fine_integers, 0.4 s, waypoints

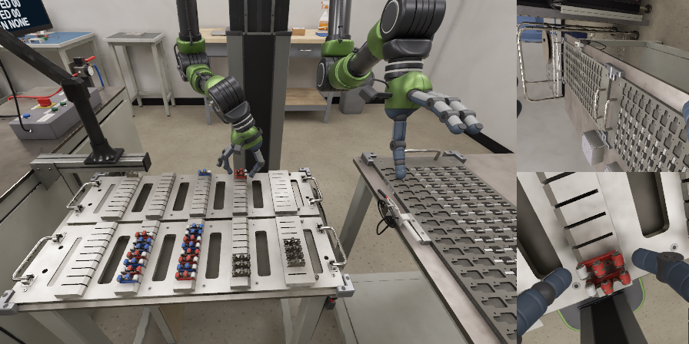R 372 -78 50, 1 -16 -99, -25 -96 15, 69, tips 0 -34 146, 12 31 147, -12 74 147. L 671 221 303, 88 0 -47, -47 0 -88, 126, tips 0 75 145, 12 -74 147, -12 -74 147. Base. Camera 987 -71 512, -79 6 -61, 6 100 2
37183,-7807,5033,29623,-3766,512,6940,0,-3401,14558,1151,3128,14691,-1152,7369,14671,67065,22103,30323,-15621,15555,-9407,12610,0,7517,14544,1152,-7405,14655,-1151,-7405,14655,0,0,0

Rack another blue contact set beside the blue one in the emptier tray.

38107,-8415,8499,28936,-847,1200,7010,0,-3414,14555,1151,3141,14684,-1152,7360,14675,67105,22023,30326,-15628,15635,-9300,12610,0,7519,14542,1152,-7410,14652,-1151,-7410,14652,-22,6,1
